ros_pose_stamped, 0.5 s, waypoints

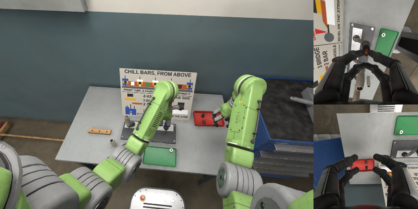R 464 -283 1042, 0 0 -100, -1 100 0, 35, tips 18 -26 146, 18 26 146, -18 26 146, -18 -25 146. L 475 1 982, 0 0 -100, -99 -16 0, 7, tips 18 12 145, 18 -10 144, -18 -4 146, -18 5 145. Base. Head 5 55. Camera 106 6 1667, 57 5 -82, 9 -100 0
right_pose: {position: {x: 0.4638, y: -0.2833, z: 1.0416}, orientation: {x: -0.004, y: 1.000, z: 0.001, w: 0.000}}
right_gripper: {position: 0.0355}
right_thumb: {thumb_x: 0.0183, thumb_y: -0.0255, thumb_z: 0.1460}
right_index: {index_x: 0.0184, index_y: 0.0260, index_z: 0.1462}
right_middle: {middle_x: -0.0184, middle_y: 0.0258, middle_z: 0.1465}
right_ring: {ring_x: -0.0184, ring_y: -0.0251, ring_z: 0.1462}
left_pose: {position: {x: 0.4749, y: 0.0008, z: 0.9817}, orientation: {x: -0.761, y: 0.649, z: 0.002, w: 0.000}}
left_gripper: {position: 0.0068}
left_thumb: {thumb_x: 0.0182, thumb_y: 0.0124, thumb_z: 0.1449}
left_index: {index_x: 0.0184, index_y: -0.0104, index_z: 0.1444}
left_middle: {middle_x: -0.0184, middle_y: -0.0043, middle_z: 0.1456}
left_ring: {ring_x: -0.0184, ring_y: 0.0047, ring_z: 0.1454}
base: {forward: 0.0000, left: 0.0000, turn_left: 0.000}
head: {pan: 0.086, tilt: 0.959}

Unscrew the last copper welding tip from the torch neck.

right_pose: {position: {x: 0.4637, y: -0.2834, z: 1.0417}, orientation: {x: 0.000, y: 1.000, z: 0.000, w: 0.000}}
right_gripper: {position: 0.0356}
right_thumb: {thumb_x: 0.0182, thumb_y: -0.0246, thumb_z: 0.1460}
right_index: {index_x: 0.0184, index_y: 0.0258, index_z: 0.1459}
right_middle: {middle_x: -0.0184, middle_y: 0.0259, middle_z: 0.1464}
right_ring: {ring_x: -0.0184, ring_y: -0.0253, ring_z: 0.1462}
left_pose: {position: {x: 0.4750, y: 0.0002, z: 0.9828}, orientation: {x: -0.759, y: 0.651, z: 0.001, w: 0.000}}
left_gripper: {position: 0.0122}
left_thumb: {thumb_x: 0.0181, thumb_y: 0.0158, thumb_z: 0.1445}
left_index: {index_x: 0.0184, index_y: -0.0132, index_z: 0.1444}
left_middle: {middle_x: -0.0184, middle_y: -0.0074, middle_z: 0.1456}
left_ring: {ring_x: -0.0184, ring_y: 0.0077, ring_z: 0.1455}
base: {forward: 0.0005, left: 0.0002, turn_left: 0.000}
head: {pan: 0.087, tilt: 0.959}
